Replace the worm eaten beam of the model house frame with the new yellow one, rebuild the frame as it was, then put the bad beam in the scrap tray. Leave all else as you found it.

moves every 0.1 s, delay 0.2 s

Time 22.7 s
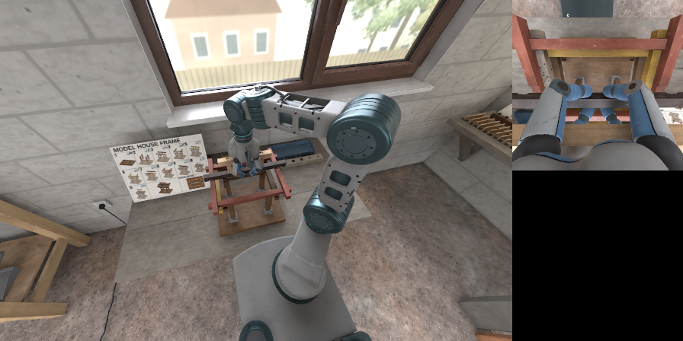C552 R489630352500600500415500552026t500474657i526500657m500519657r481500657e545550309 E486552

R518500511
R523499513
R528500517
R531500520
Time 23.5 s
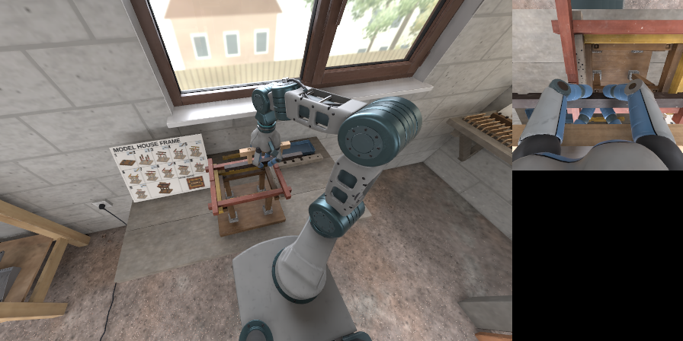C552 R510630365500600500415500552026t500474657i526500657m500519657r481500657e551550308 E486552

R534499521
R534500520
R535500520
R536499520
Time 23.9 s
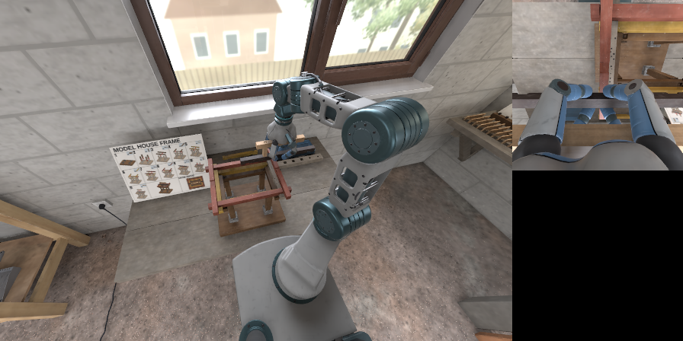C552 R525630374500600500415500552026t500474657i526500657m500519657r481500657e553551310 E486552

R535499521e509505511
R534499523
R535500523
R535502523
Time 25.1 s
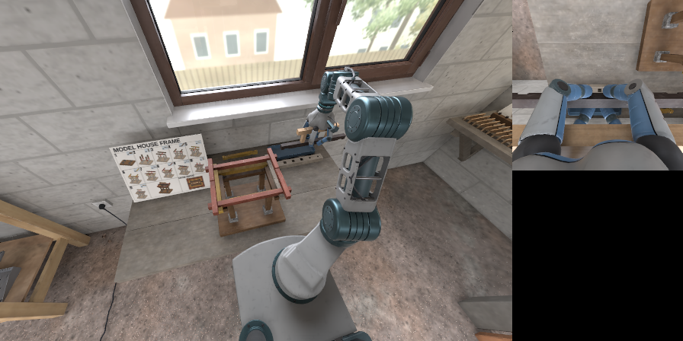C552 R567639401500600499415500552026t500474657i526500657m500519657r481500656e564560331 E486552

R512539511i486501494r512501494
R509540509i486501494r512501494
R507540508i486501494r513501494
R505540507i486501494r513501494
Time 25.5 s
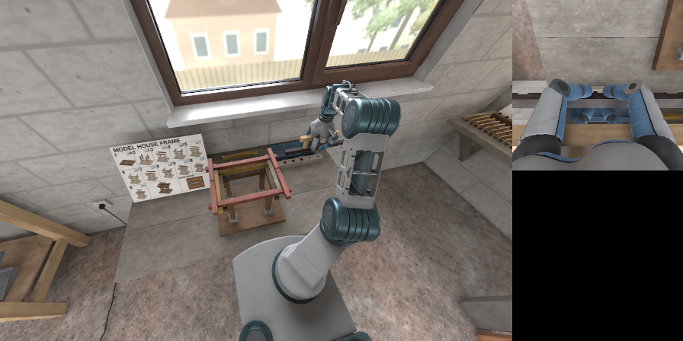C552 R573656406500600499415500552026t500474657i526500657m500519657r481500656e566566339 E486552

R503541505i486501494r513501494e505519514
R502541503i486501494r513501494
R501539502i486501494r513501494
R500536502i486501494r513501494
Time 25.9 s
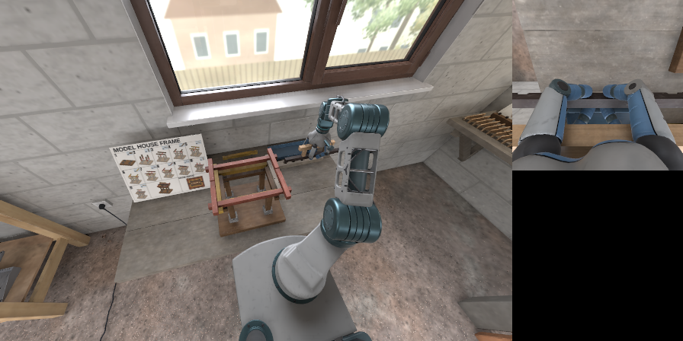C552 R575674408500600499415500552026t500474657i526500657m500519657r481500656e568574346 E486552

R498532501i486502494r513501494
R498528500i486502494r513502494
R498522500i486502494r513502494
R499517499i486502493r513502493
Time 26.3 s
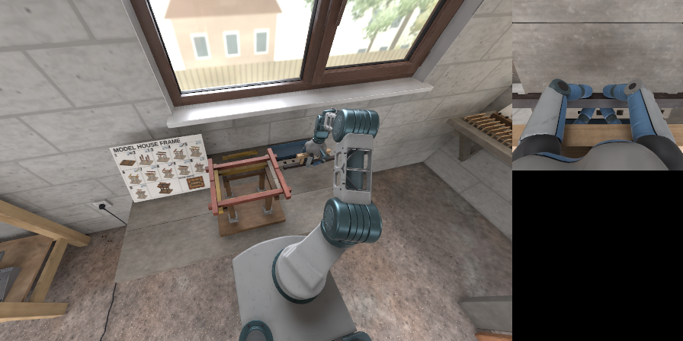C552 R575688409500600500415500552026t500474657i526500657m500519657r481500657e568581351 E486552

R501511499i486502493r513502493
R501507499i486502494r513502494
R500504499i486502494r513502494
R500501499i486502494r513502494
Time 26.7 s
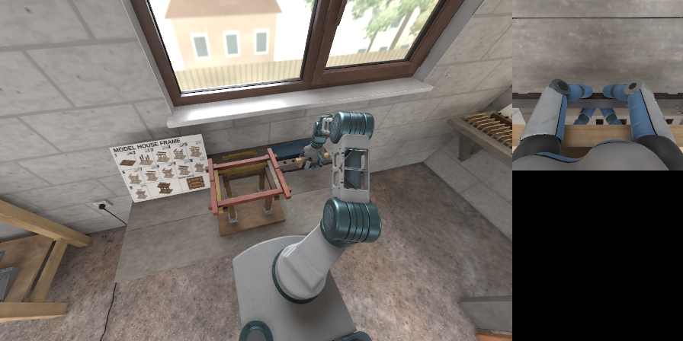C552 R575694409500600500415500552026t500474657i526500656m500519657r481500656e568584352 E486552

Ri486502494r513502493
Ri486502494r513502493
Ri486502494r513502493
R500500500i486502494r513502494
R500502500i486502494r513502494
R500504500i486502494r513502494
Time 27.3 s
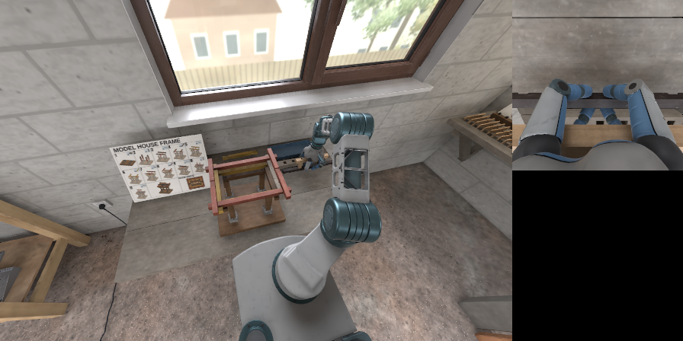C552 R575694408500600500415500552026t500474657i526500656m500519657r481500656e569584352 E486552

R500507500i486502494r513502493
R500510500i486502494r513502493
R501511499i486502494r513502493
R501510499i486502494r513502494
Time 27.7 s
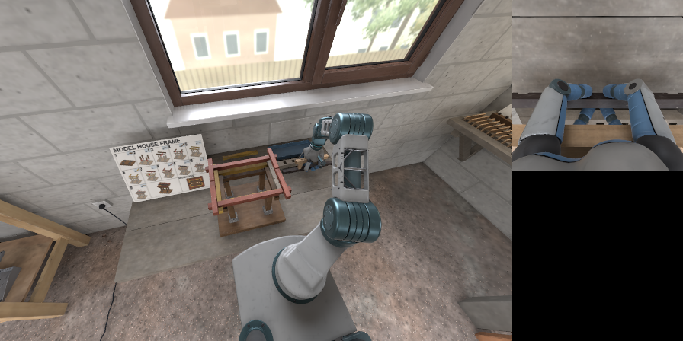C552 R575697408500600500415500552026t500474657i526500656m500519657r481500656e569586354 E486552

R501508500i486502494r513502494
R500508500i486502494r513502494
R499507500i486502494r513502493
R499506500i486502494r513502493
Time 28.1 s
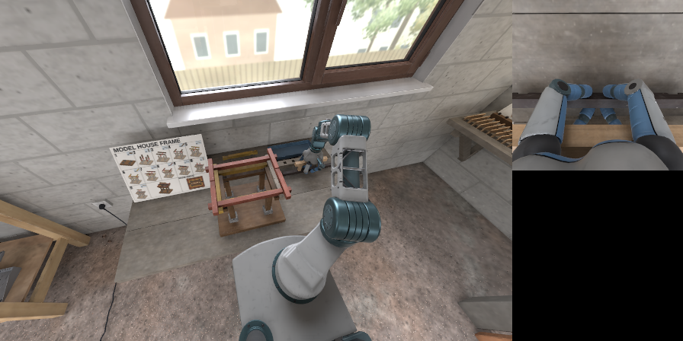C552 R576701408500600500415500552026t500474657i526500656m500519657r481500657e569588355 E486552

R500505500i486502494r513502493
R501504500i486502494r513502493
R501502500i486502494r513502494
Ri486502494m500487494r513502493
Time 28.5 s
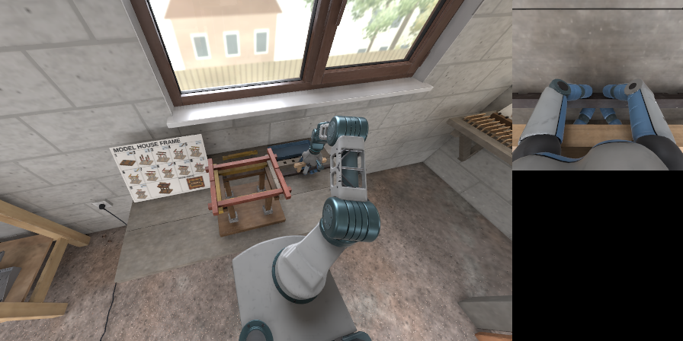C552 R575704408500600500415500552026t500474657i526500656m500519657r481500656e569590356 E486552

Ri486502494r513502493
Ri486502494r513502493
Ri486502494r513502493
Ri486502494r513502493
R500502500t500506498i490502496m500490496r510502495
Rt500502500i496501499m500497499r503501499
Rt500499500i501500500m500501500r499500500
Rt500497500i503500500m500503500r497500500
Rt500495500i505500500m500505500r495500500
Rt500484500i516500500m500521500r480500500
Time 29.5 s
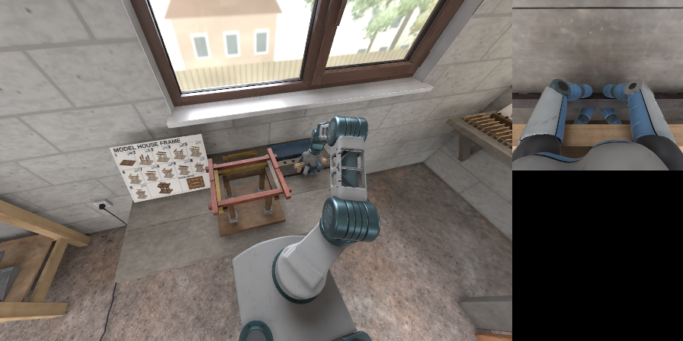C552 R576704409500600500415500552027t500473657i527500657m500520657r480500657e569590356 E486552

Rt500482500i518500500m500524500r477500500
Rt500483501i518500501m500524500r477500500
Rt500490501i512500501m500517500r484500500
Rt500499500i501500500m500501500r500500501
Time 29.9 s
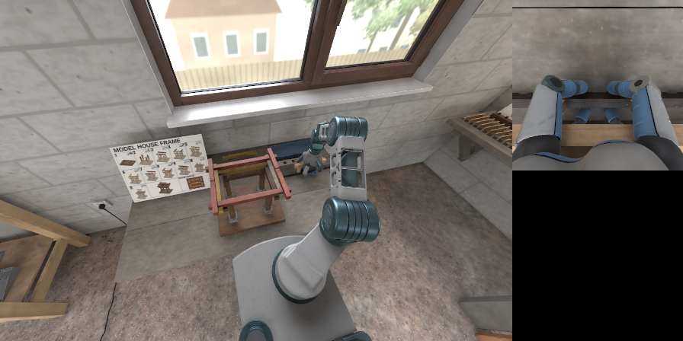C552 R576704409500600500415500552061t500458657i541500656m500538656r462500657e569590356 E486552

Rt500507500i490500499m500486499r513500499
Rt500512498i483500497m500478497r521500497
Rt500511498i483500496m500481496r520500495
Rt500509498i487500497m500488497r513500496
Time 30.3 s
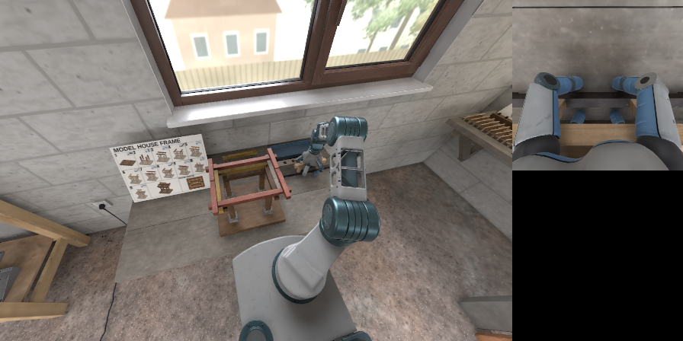C552 R576704409500600500415500552063t500457657i541500656m500539656r460500657e569590356 E486552

Rt500497502i508500503m500511503r490500503
Rt500493503m500514504
Rt500492503
Rt500493502
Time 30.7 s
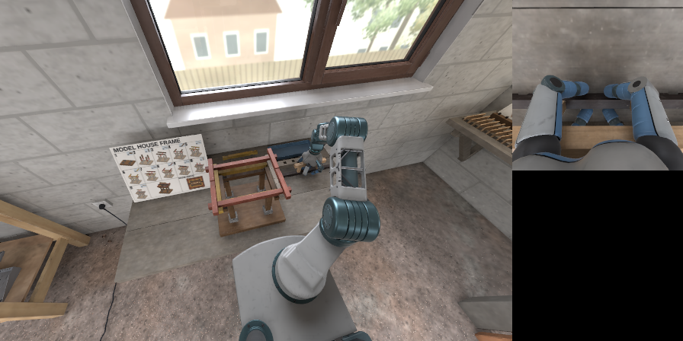C552 R575704409500600500415500552047t500465656i532500655m500531655r469500655e569590356 E486552

R501501499t500494502i504500501m500504501
R502499498i504500501
R502493498i502500500m500501500
R501486499i499500500
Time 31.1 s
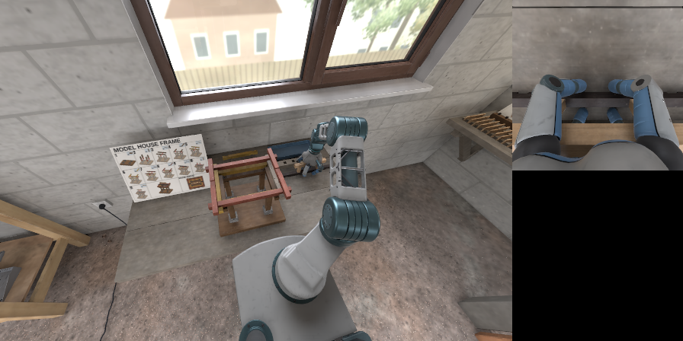C552 R575703409500600500415500552062t500459658i540500657m500540657r461500657e569589356 E486552

R499480500t500502499i499500500m500499500
R499475500t500503499
R500470500t500503499
R501464500
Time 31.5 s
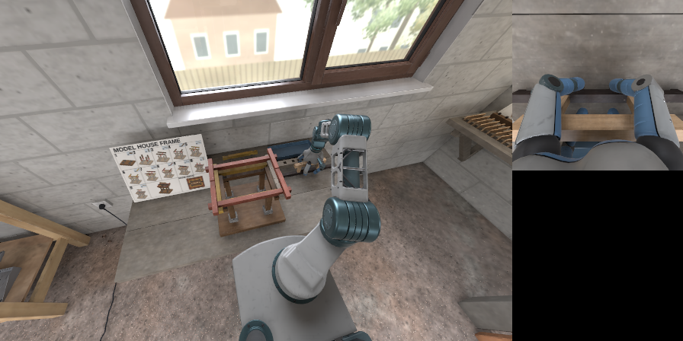C552 R576697408500600500415500552064t500458658i540500658m500540657r461500657e569584353 E486552

R500461501e500483485
R500461500
R500461500500497500500
R500460500499492500500
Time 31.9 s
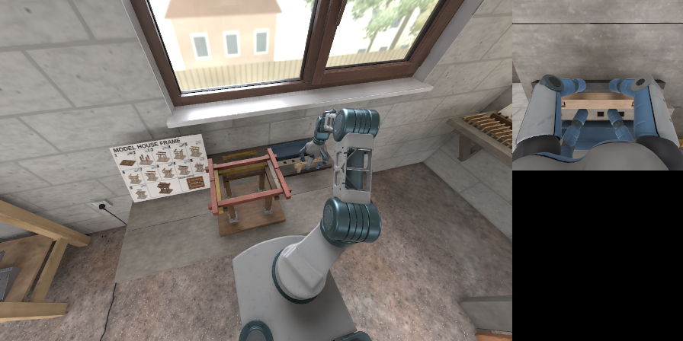C552 R576682408500600500415500552061t500460658i540500658m500540658r461500657e569577347 E486552

R499460499499488500500
R498460497500485500500
R496461495500483500500
R493462493499483500500
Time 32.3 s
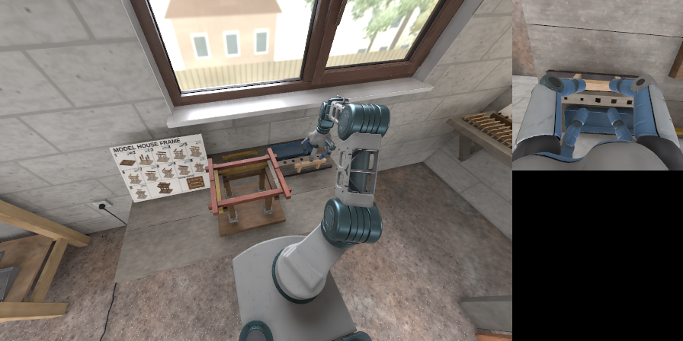C552 R576665408500600500409500541061t500460658i540500658m500540658r461500657e568569341 E486552

R490463490499483500500
R487464488499482500500
R485465485500483500500
R484467484500483500500
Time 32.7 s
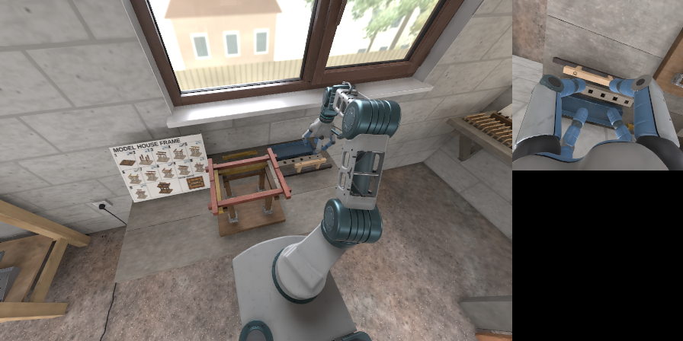C552 R572648404500600500401500516061t500460658i540500658m500540658r461500657e565563334 E486552

R484469483499483500500
R484471484499483500500
R481473483499482501500
R478476481499482501500
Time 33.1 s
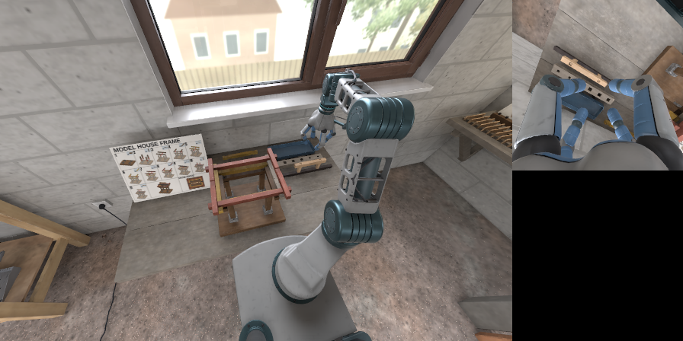C552 R566634398501600501400501491061t500460658i540500658m500540658r461500657e563558325 E486552

R476480478499483500500
R473485476499483500500
R471489475500483500500
R470494474500483500500
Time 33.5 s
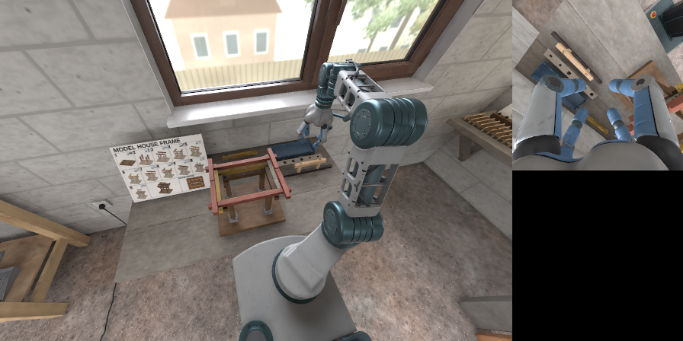C552 R556625389500600500406500466061t500460658i540500658m500540658r461500657e561554316 E486552

R469498474499483500500
R470500475499483500500
R471500476499483501500
R471501475499483501500
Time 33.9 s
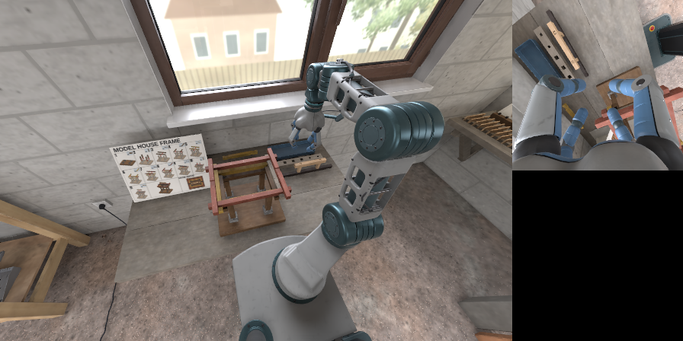C552 R543623378501600501418501443061t500460658i540500658m500540658r461500657e559551307 E486552

R470502474499483500500
R469502473500482500500
R471503475500484501500
R477506480499488501500
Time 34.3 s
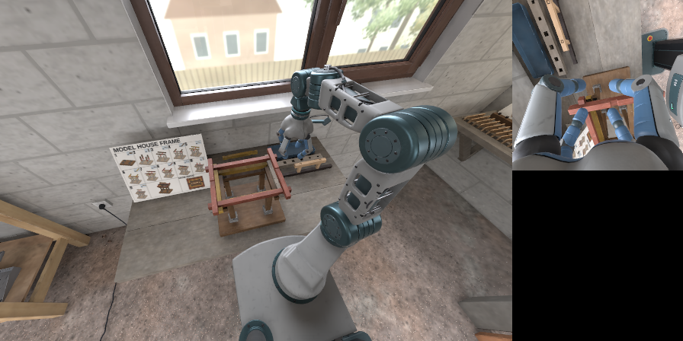C552 R530623367501600500435501424061t500460658i540500658m500540658r461500657e559550301 E486552

R484510487499492500500
R491514494
R496514498
R499510500
